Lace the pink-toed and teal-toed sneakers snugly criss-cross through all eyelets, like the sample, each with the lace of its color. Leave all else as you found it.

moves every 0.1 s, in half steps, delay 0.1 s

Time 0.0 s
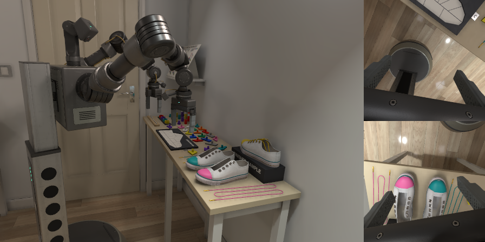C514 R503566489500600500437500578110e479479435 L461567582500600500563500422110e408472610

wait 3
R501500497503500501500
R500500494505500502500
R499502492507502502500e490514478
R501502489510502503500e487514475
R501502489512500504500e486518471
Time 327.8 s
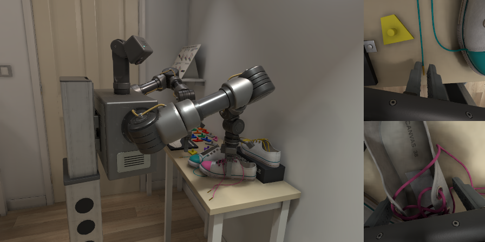C514 R559616494500600500476500403095e561513442 L510614544501600500502500400012e485520594

hold
R499500498500500500497
hold
R500500500500500500497
hold
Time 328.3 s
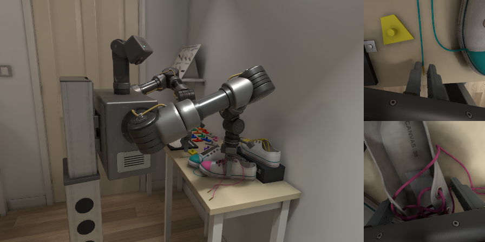C514 R559616494500600500476500403089e561512442 L510614544501600500502500400012e485520594

R500500500500500500497
hold
R500500500500500500497
hold
R498500501500500500497
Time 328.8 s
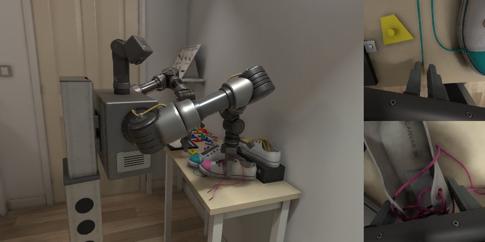C514 R559616494500600500476500403080e561513442 L510614544501600500502500400012e485520594

hold
R500500500500500500497
hold
R500500500500500500497
R500500500500500500497
R500500500500500500497
R500500500500500500497
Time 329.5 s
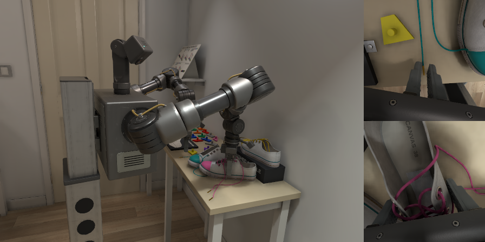C514 R559616494500600500476500403074e561513442 L510614544501600500502500400012e485520594

R500500500500500500497
R500500500500500500497
R500500500500500500497
R500500500502500499497
R500500500502500499497
R500500500500500500497
R500500500500500500497
R499500498500500500497
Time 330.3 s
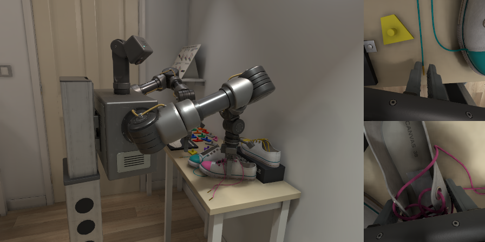C514 R559616494500600500475500403072e561513442 L510614544501600500502500400012e485520594

R497498497500498500497
R494498494500494500497
R487496487500484500500
R481496481502474499500
R480496477502464499497
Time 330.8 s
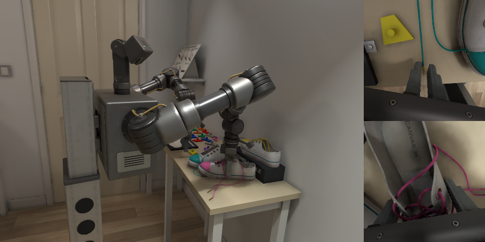C514 R558616493500600500482500402072e561512441 L510614544500600500502500400012e485520594

R483498476500460500500e509504476
R488498477500460500497e509506476
R490498476500462500500
R490498478500464500500
R492500482500468500500
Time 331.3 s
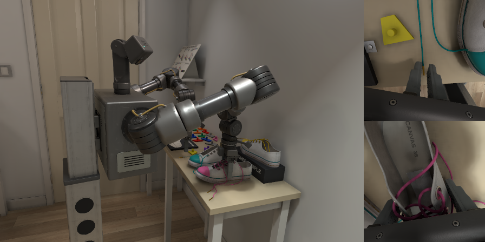C514 R555616487501600500514500401072e562512436 L511614544500600500502500400012e485520594

R494502487500476500500
R497502492500486500538
R499502496
hold
hold
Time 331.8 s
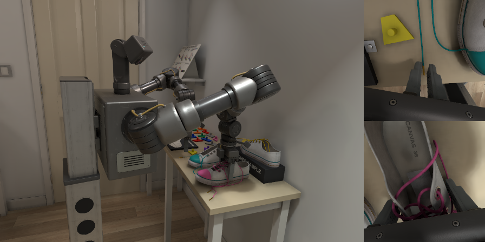C514 R554616485501600500529500404080e563511434 L510614544501600500502500400012e485520594

hold
hold
R500498500
R500484500
R500466500
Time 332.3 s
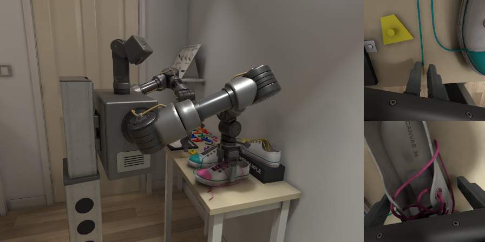C514 R554616485501600500529500404110e563512434 L510614544501600500502500400012e485520594

R500436500
R498412501
R499400503e464432476
R497402510e461434486
R493420541498498501500
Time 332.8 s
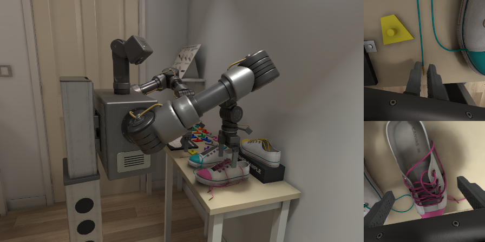C514 R554598485501600501529500404110e558501430 L510614544500600500502500400012e485520594

R485440575499496503500
R480462610498494501500
R477474626500494500500
R480486608
R485492573e473500564
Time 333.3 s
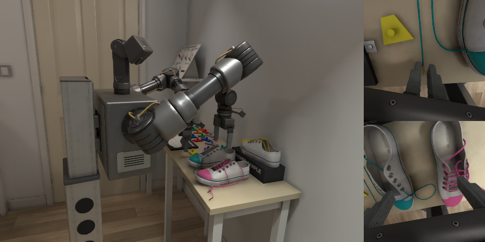C514 R550586506500600500532500405110e550494444 L510614545500600500502500400012e485520594

R493496534
hold
hold
hold
hold
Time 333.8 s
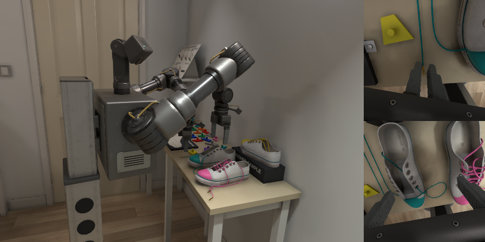C514 R548586513500600500532500405110e546494453 L510614544500600500502500400012e485520594

R496506514
R489514531
R481526555500498500500
R477538569
R480556560
R488572538
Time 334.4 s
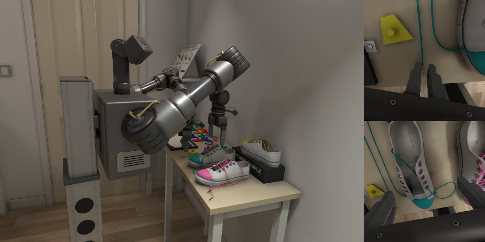C514 R545590522500600500533500406110e544498462 L510614544500600500502500400012e485520594

R495582516
R499582504
R500576500
R497568499e511540513
R497550499
